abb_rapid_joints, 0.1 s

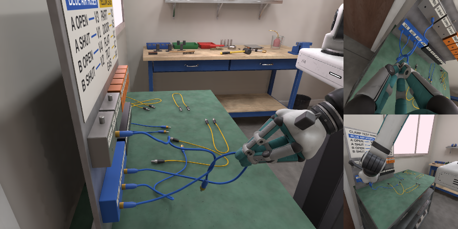R joints -60 41 110 88 -46 62, 506 418 235, 81 -5 -59, -14 -98 -12, 0, tips 0 -6 149, 9 -4 152, 6 6 151, -2 5 150, -8 -3 151. Torso joints 850. Base. Camera 662 797 520, 0 -90 -45, -100 -1 1
MoveAbsJ [-60.4,40.7,110.1,87.7,-46.5,61.7], vmax, fine, tool0;
g_MoveTo 0.0;
Set_thumb [0.0,-6.0,148.6];
Set_index [8.9,-4.3,151.6];
Set_middle [6.1,5.6,151.0];
Set_ring [-2.4,4.5,149.5];
Set_little [-7.9,-3.0,150.9];
Set_torso [849.5];
Set_base [0.0,0.0,0.0];

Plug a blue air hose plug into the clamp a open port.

MoveAbsJ [-60.1,41.2,111.2,87.3,-45.4,62.6], vmax, fine, tool0;
g_MoveTo 57.0;
Set_thumb [0.0,25.8,123.8];
Set_index [-38.0,12.0,111.9];
Set_middle [-23.6,-32.1,112.1];
Set_ring [23.3,-32.8,112.4];
Set_little [38.5,12.7,112.2];
Set_base [0.1,0.0,0.0];
